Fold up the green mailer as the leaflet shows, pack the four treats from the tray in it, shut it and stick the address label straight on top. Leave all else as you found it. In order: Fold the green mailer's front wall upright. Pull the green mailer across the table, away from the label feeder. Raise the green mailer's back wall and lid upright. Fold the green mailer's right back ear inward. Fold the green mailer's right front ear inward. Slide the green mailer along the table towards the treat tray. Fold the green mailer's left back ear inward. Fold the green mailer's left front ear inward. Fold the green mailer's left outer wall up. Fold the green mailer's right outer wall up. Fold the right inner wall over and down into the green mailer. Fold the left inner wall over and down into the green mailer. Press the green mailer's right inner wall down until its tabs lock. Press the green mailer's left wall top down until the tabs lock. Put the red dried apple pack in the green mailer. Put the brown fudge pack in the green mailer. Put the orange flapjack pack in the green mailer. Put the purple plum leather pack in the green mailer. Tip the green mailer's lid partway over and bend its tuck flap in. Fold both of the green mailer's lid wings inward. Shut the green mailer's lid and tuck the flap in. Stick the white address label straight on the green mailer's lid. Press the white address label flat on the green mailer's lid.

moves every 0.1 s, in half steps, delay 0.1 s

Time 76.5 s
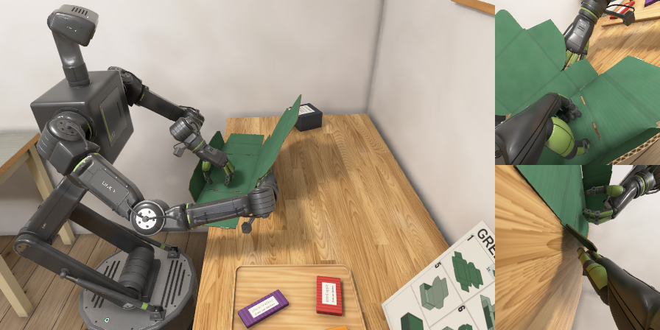C533 R520678473569558543450494587028t555604574i527643597m504650606r482643601l460623585e428654427 L465682502504600499402504519042t515483624i521427625m504425625r488424622l473421609e434659580

Rm500503496 Lt500496500i500504500m500505500r500505500l500503500
Rm500504495 Lt500496500i500504500m500505500r500505500l500503500
Lt500496500i500504500m500505500r500505500l500504500
L498500501t500495500i500504500m500505500r500505500l500504500
L498504501t500495500i500505500m500505500r500505500l500504500
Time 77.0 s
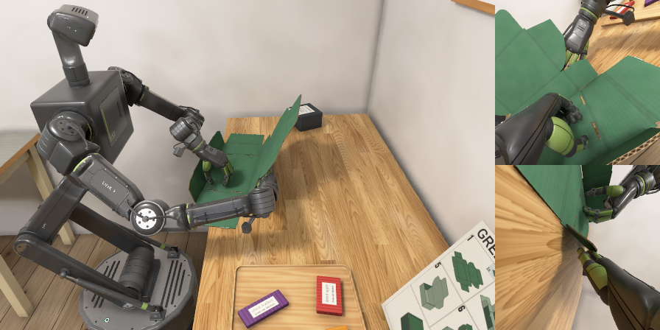C533 R520678473569558543450494587028t555604574i527643597m504650606r482643601l460623585e428654427 L465682502503600499402503519029t515477624i521434625m504433625r488432622l472426610e434659580

L498506501t500495500i500505500m500505500r500505500l500504500
Rm500499500 L499508503t500495500i500505500m500505500r500505500l500505500
Rm500503496 L499508503t500495500i500505500m500505500r500505500l500505500
L498508501t500495500i500505500m500505500r500505500l500506500
L498510501t500494500i500505500m500505500r500505500l500506500
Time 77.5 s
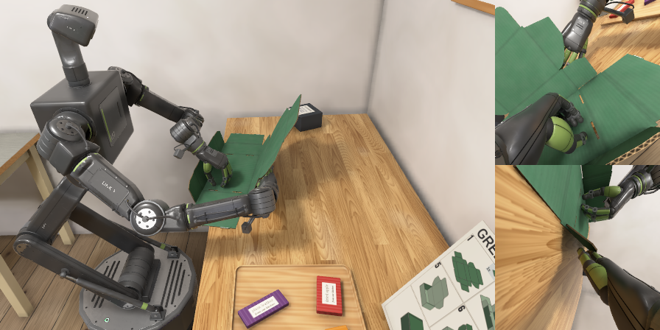C533 R519678473569558543450494587027t555604574i527643597m504648608r482643601l460623585e428654427 L465683502503600499402503520015t515471625i521441625m504440625r488439622l472433610e433660580

L499512503t500494500i500505500m500505500r500505500l500506500
Lt501493500i500505500m500505500r500505500l500506500
Lt501492499i500505500m500505500r500505500l500506500
L502514503t501491499l500506500
Lt501489499l501505500
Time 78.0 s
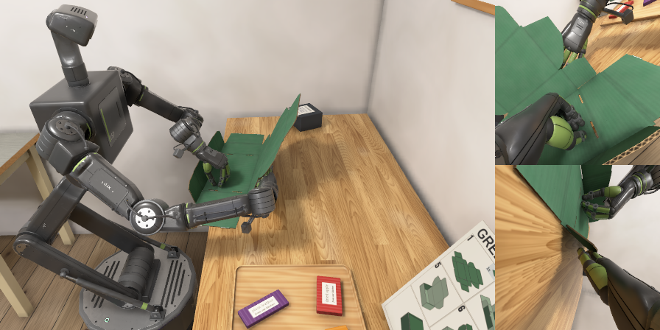C533 R519678474569558543450494587028t555604574i527643597m504650606r482643600l460623585e428654427 L465683502503600499402503520005t514468626i521448626m504448625r488447622l472442610e433660580

hold
R496498501502502496500 Lt501489497i500502499m500501499
R489498502502504492500 Lt501484495i500504498m500502499
R482496502504506488500 Lt502477492i500507497m500504498
R478492503504506485500 Lt505459480i498516492m500508496
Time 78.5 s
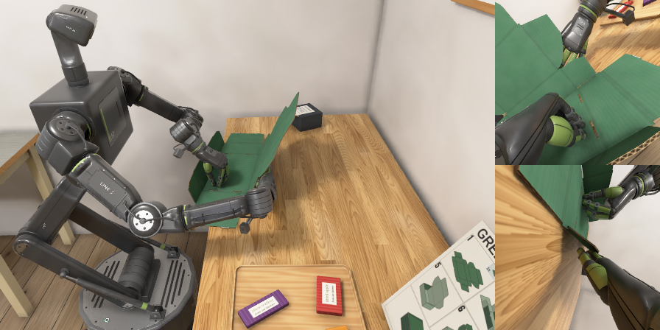C533 R518677474571556543451495587028t555604574i527643597m504650606r482643600l460623585e425656426 L465683502503600499402503520000t514466626i521452624m504451625r488449622l473447610e433660580

R478492503505508482500
R480490506505506482500 Lt506466482
R482488509502502482500e472518487 Lt506472485i497515493
R486486514498498482500 Lt504481491i498510495m502504498
R489486519496494483500 Lt504482492i498509496m502503498
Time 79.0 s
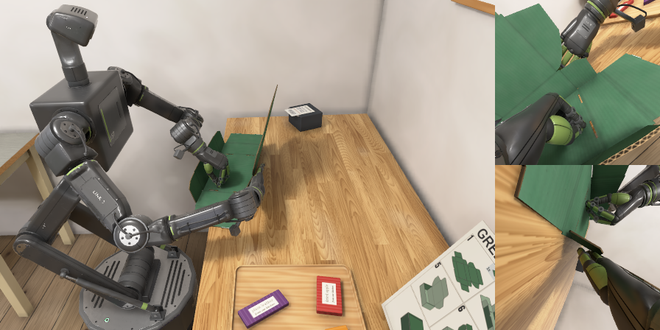C533 R514675474581542541456499590027t555604574i527643597m504650606r482643600l460623585e416663421 L465684502503600499402503520000t513455623i522452625m503452624r488449622l473447610e433660580

R491486523498494482500m500499500 Lt504481491i498510495
R490486524497494485500i500502498m500503496 Lt505475487i496513494m501506497
R487486523496496486500m500504495 Lt505472485i496515492m500508496
R485486520494498487500 Lt505471483i495515492
R482488519494498487500 Lt504475485i495511494
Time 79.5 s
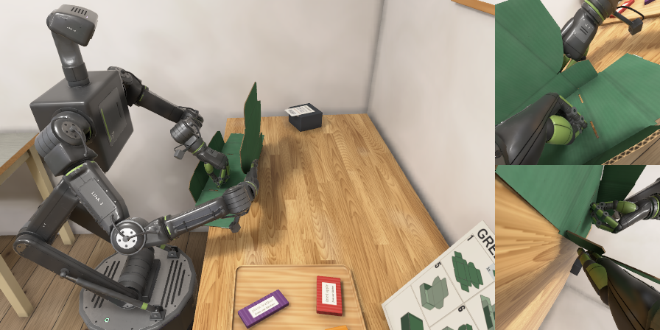C533 R512671479585532543452508587027t555604574i527643597m504649607r482643600l460623585e414665422 L466684502504600499402504519000t515451622i525455624m505451624r488449622l473447610e433660580

R479488519492498491500 Lt505476486i496512494
R477488520488496493500i501502498m500499500 Li498514493
R478488517486496497500m500503496
R478490517484494501500t499500500
R475490517483494504500t499501500
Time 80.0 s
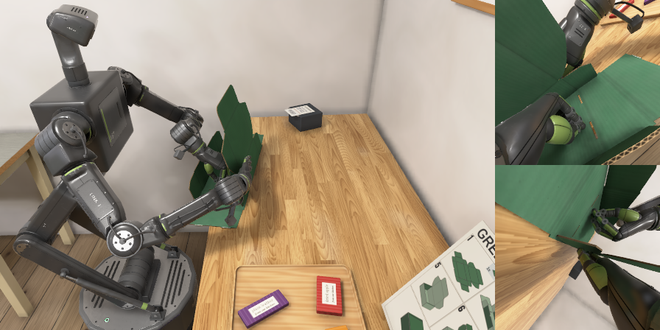C533 R507668483586528542451520585027t556603575i527642599m504648608r482643600l460623585e412665420 L465684502504600499402504520000t513450621i521454624m503451624r488449622l473447610e433660580

R473492513482498505500t500501499i500503496
R475494510484500506500
R480498506489500505500i500504495
R488500503493498504500t500502497
Ri501504495
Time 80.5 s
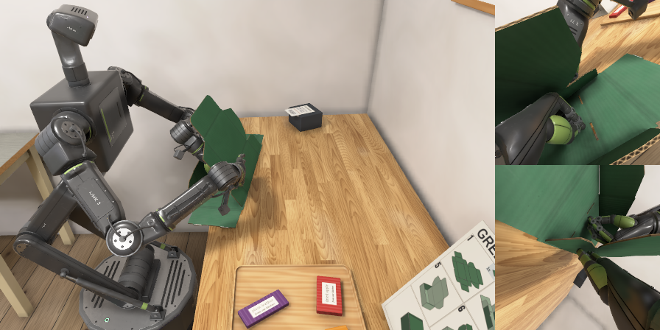C533 R503667486585535539450531581028t555603576i526642599m504650606r482643600l460623585e413662417 L465684502504600499402504520000t512450621i520454624m503451624r488449622l473447610e433660580

Rt501501497
Rt502501497i502504494
hold
hold
R492502503t502501497i502503495
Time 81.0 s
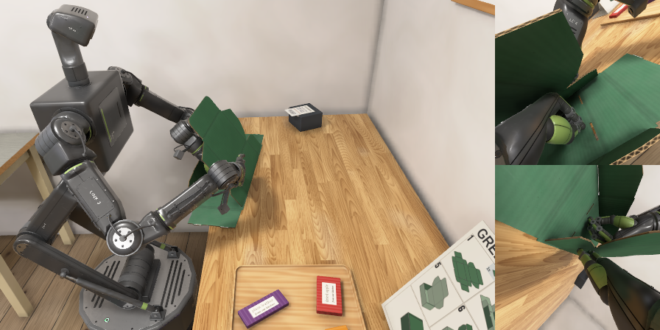C533 R503666486585536539450531581027t555604575i526643597m504650606r482643600l460623585e413662417 L465684502504600499402504520000t512450621i520454624m503451624r488449622l473447610e433660580

Rt503500497i503504494r500503497
hold
Ri503506493
Rr500501498
Rt501501498r500500499
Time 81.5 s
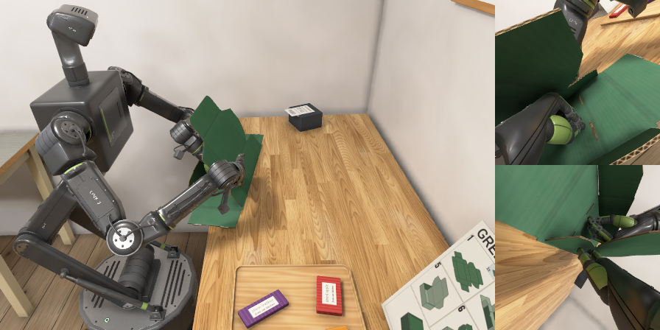C533 R503666486585536539450531581028t556604574i527643596m504650606r482646597l460623585e413662417 L465684502504600499402504520000t512450621i520454624m503451624r488449622l473447610e433660580

Ri502505494r500499501
Ri502505495r500499501
hold
Rt502500498i502503496
hold
